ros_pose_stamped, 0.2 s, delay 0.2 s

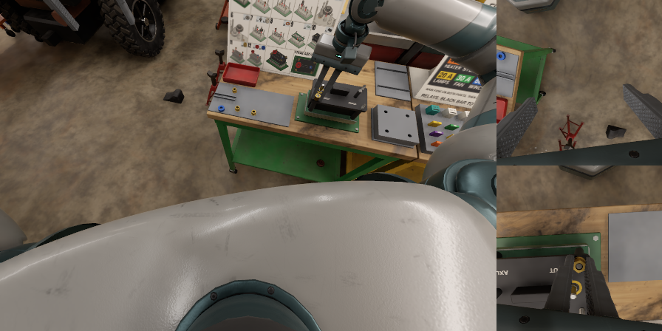R 486 -318 112, 0 0 -100, 58 81 0, 16. L 657 267 294, 0 0 -100, 0 100 0, 128. Head -10 69. Camera 110 -11 552, 35 -6 -93, -17 -98 0
right_pose: {position: {x: 0.4856, y: -0.3182, z: 0.1124}, orientation: {x: -0.305, y: -0.952, z: -0.002, w: 0.000}}
right_gripper: {position: 0.0163}
left_pose: {position: {x: 0.6570, y: 0.2670, z: 0.2943}, orientation: {x: 0.000, y: -1.000, z: -0.001, w: 0.001}}
left_gripper: {position: 0.1280}
head: {pan: -0.176, tilt: 1.201}

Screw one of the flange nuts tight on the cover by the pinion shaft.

right_pose: {position: {x: 0.4858, y: -0.3176, z: 0.1124}, orientation: {x: -0.361, y: -0.933, z: -0.002, w: 0.001}}
right_gripper: {position: 0.0000}
left_pose: {position: {x: 0.6570, y: 0.2672, z: 0.2943}, orientation: {x: 0.000, y: -1.000, z: -0.001, w: 0.001}}
